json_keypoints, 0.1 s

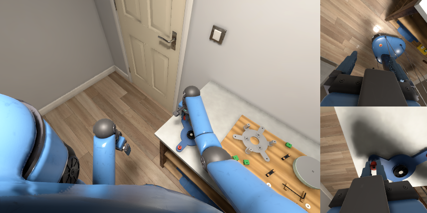R 571 19 50, 0 -1 -100, -38 -93 1, 18. L 264 287 110, 0 0 -100, 0 -100 0, 94. Base. Camera 97 22 836, 53 17 -83, 31 -95 0
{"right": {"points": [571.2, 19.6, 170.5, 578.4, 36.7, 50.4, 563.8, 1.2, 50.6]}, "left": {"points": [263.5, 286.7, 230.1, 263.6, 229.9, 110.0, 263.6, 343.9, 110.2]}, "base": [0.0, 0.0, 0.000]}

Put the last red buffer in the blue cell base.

{"right": {"points": [570.2, 19.2, 154.4, 574.2, 28.1, 34.3, 566.6, 9.5, 34.4]}, "left": {"points": [263.6, 286.6, 230.0, 263.6, 229.9, 109.9, 263.7, 343.9, 110.2]}, "base": [0.1, 0.1, 0.000]}
